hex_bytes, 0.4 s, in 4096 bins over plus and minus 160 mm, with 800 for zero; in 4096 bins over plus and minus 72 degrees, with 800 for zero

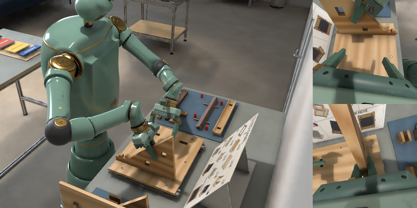R 18 902 958, 45 87 -22, -43 -1 -91, 15. L 42 904 1096, -24 79 -56, -82 15 55, 110. Base. Camera 1037, 1 56 83, 100 -2 0

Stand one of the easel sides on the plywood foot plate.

7D77FC840800800800FEF80080080080080080000D800800800
